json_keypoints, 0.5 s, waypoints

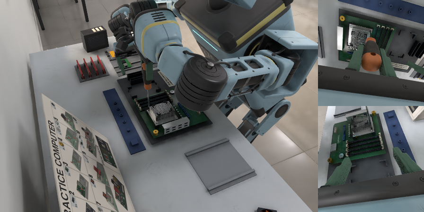R 397 -137 130, 0 82 -57, 100 1 0, 90. L 405 23 211, 0 0 -100, 0 -100 0, 32. Base. Camera 659 735 732, -29 -69 -66, -92 40 -2
{"right": {"points": [397.3, -235.4, 198.8, 341.8, -137.3, 130.0, 451.9, -136.7, 130.2]}, "left": {"points": [404.7, 22.3, 330.8, 405.1, -3.2, 210.7, 404.8, 48.5, 210.8]}, "base": [0.0, 0.0, 0.000]}

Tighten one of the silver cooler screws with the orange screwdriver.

{"right": {"points": [397.6, -235.2, 198.7, 342.1, -137.2, 129.9, 452.2, -136.5, 130.2]}, "left": {"points": [405.2, 25.9, 334.6, 405.3, 14.7, 214.7, 405.2, 34.7, 214.5]}, "base": [-0.2, 0.0, 0.000]}
